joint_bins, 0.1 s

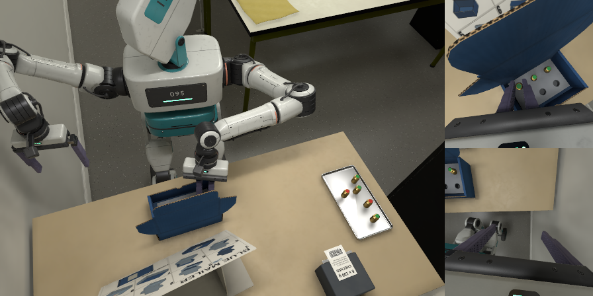R joints -7 123 30 105 -52 99 -151, 353 -366 205, 0 0 -100, 0 -100 0, 128. L joints 113 26 -98 106 -92 76 -112, 500 46 97, 41 -10 -91, -23 -97 0, 20. Torso joints 205. Base. Camera 913 22 1057, -54 10 -84, 15 99 2

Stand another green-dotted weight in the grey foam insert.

128 128 128 128 128 128 128 255 125 128 125 130 123 125 131 24 128 128 128 128
